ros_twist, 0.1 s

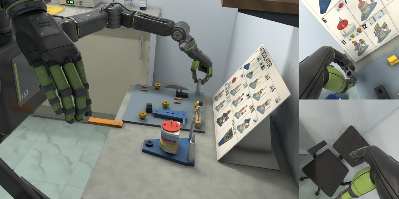R 357 -308 379, 0 0 -100, 86 -51 0, 96, tips 15 -12 123, 21 106 124, 4 106 125, -13 107 122, -28 104 102. L 563 483 78, 0 0 -100, -99 -11 0, 13, tips 15 -32 125, 24 -60 126, 6 -60 126, -10 -40 61, -21 -40 55. Base. Camera 583 -726 645, -16 85 -49, 97 22 7

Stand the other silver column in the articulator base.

right_twist: {linear: {x: 0.000, y: 0.000, z: 0.000}, angular: {x: 0.00, y: 0.00, z: 0.00}}
right_gripper: {position: 0.096}
right_thumb: {thumb_x: 0.000, thumb_y: 0.000, thumb_z: 0.000}
right_index: {index_x: 0.000, index_y: 0.000, index_z: 0.000}
right_middle: {middle_x: 0.000, middle_y: 0.000, middle_z: 0.000}
right_ring: {ring_x: 0.000, ring_y: 0.000, ring_z: 0.000}
right_little: {little_x: 0.000, little_y: 0.000, little_z: 0.000}
left_twist: {linear: {x: -0.004, y: -0.003, z: 0.040}, angular: {x: 0.00, y: 0.00, z: 0.00}}
left_gripper: {position: 0.000}
left_thumb: {thumb_x: 0.000, thumb_y: 0.000, thumb_z: 0.000}
left_index: {index_x: 0.000, index_y: 0.000, index_z: 0.000}
left_middle: {middle_x: 0.001, middle_y: 0.009, middle_z: 0.002}
left_ring: {ring_x: 0.000, ring_y: 0.000, ring_z: 0.000}
left_little: {little_x: -0.004, little_y: 0.002, little_z: -0.011}
cmd_vel: {linear: {x: 0.000, y: 0.000}, angular: {z: 0.00}}
